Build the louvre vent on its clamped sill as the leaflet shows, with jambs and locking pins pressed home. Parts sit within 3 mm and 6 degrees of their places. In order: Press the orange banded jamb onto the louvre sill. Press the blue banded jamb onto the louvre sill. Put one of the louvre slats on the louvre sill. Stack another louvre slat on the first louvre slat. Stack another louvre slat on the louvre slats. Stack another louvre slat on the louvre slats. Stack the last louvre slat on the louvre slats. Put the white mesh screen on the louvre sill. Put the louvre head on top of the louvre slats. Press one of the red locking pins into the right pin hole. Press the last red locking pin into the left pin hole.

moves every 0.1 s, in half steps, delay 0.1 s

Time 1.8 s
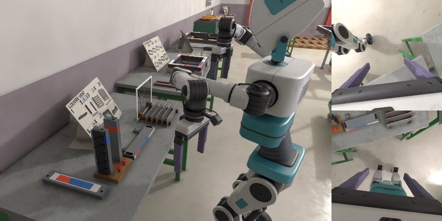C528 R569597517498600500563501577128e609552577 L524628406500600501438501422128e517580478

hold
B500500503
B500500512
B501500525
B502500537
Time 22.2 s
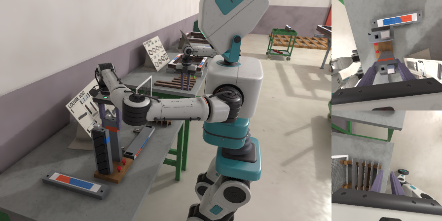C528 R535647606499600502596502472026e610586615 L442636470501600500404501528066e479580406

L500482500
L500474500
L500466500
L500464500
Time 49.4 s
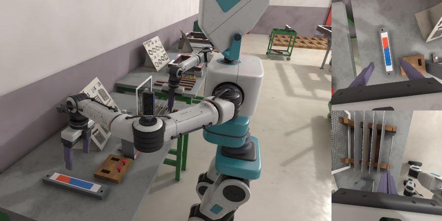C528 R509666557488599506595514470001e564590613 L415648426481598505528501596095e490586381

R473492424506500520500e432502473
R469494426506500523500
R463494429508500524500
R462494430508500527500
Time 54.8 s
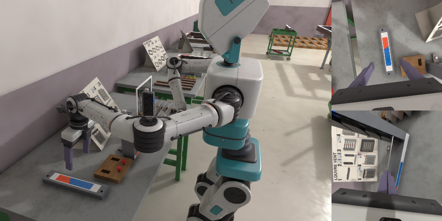C528 R471674511422556527554583483001e514589553 L415648426481598505528501596095e490586381

R492506503
R492508503
R492508503
R493508502
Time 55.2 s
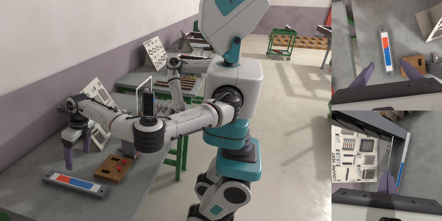C528 R469676512422556527554583483001e514590553 L415648426481598505528501596095e490586381

R496506501
R496506501
R496506501
R496504501
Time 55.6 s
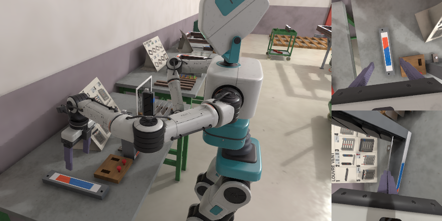C528 R468677512422556527553583483001e514590554 L415648426481598505528501596095e490586381

R499504501
R499504501
R499504501
hold
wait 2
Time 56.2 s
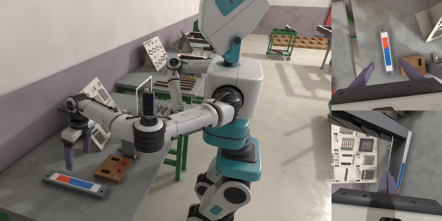C528 R468677512422556527554583483001e514590554 L415648426481598505528501596095e490586381

hold
hold
R500500500500500500500
hold
hold
hold
R500500500500500500518
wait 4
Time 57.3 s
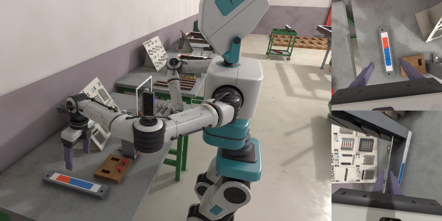C528 R468677512422556527554583484019e514590554 L415648426481598505528501596095e490586381

hold
R508494497
R520486494500502500500
R534476491
R545468491501500499500
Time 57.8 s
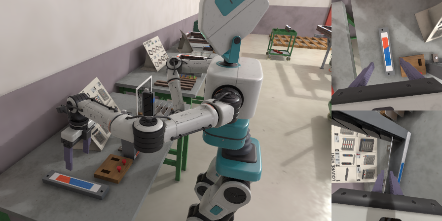C528 R471675511422556527553583483019e514589553 L415648426481598505528501596095e490586381

R554464499498500493500
R558466512494500483500
R550476529492500476500
R539488540492502470500
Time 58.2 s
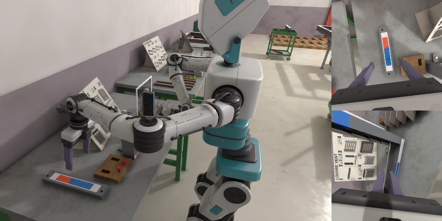C528 R483668512427563525561577481019e516582561 L415648426481598505528501596095e490586381

R533494543491502469500
R533494543490500470500
R535494547491500469500
R538496550491500469500e555462578
